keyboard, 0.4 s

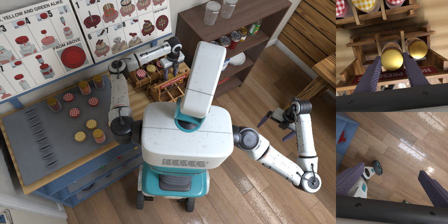R 620 1047 476, 0 100 0, 84 0 -54, 128. L 95 1083 828, 0 100 0, 84 0 54, 50. Base. Camera 2054, 7 88 48, 100 -8 0

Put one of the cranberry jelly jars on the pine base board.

L> f11 s1 x6
